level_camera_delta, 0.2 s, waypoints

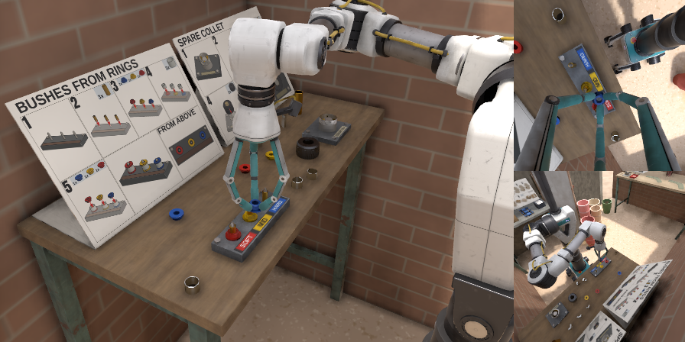R -1 487 653, -1 100 0, 7 0 -100, 18, tips 0 -16 200, 12 8 201, -12 9 200. Base. Camera 573, 0 54 84, 100 0 0

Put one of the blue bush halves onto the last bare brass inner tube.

R510501541500505499485t500505499i493496498m506497498 B500500500
